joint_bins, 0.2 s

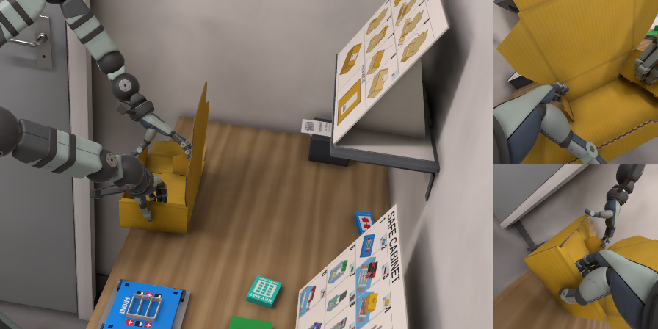R joints 115 -1 34 73 -7 -24 -80, 575 76 827, 25 5 -97, -1 100 5, 44, tips 13 16 105, 16 71 106, 3 74 105, -10 74 102. L joints 139 29 -8 108 -20 6 -10, 553 264 843, 11 -46 -88, -99 -14 -5, 81, tips 14 30 90, 18 -108 91, 5 -109 92, -12 -106 92. Torso joints 615. Base. Camera 855 -1189 1812, -5 84 -54, 99 13 10

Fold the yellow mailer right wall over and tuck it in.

135 115 121 128 140 128 129 107 128 131 127 128 123 127 128 123 128 128 125 128 128 127 128 128 128 128 128 254 128 128 128 128 128 128 128 128 128 128 128 128 128 128 128 128
